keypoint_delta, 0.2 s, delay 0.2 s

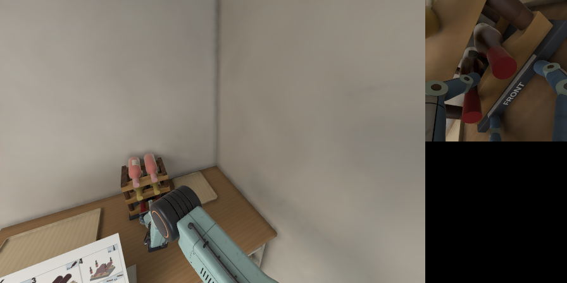R -335 697 599, -44 26 86, 12 96 -23, 98, tips 0 -34 147, 59 33 148, -60 33 149. Base. Camera 744, 0 44 90, 100 0 0

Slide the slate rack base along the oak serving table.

R493505515504498494495472512t500500500i501487501m500489501 B500500500
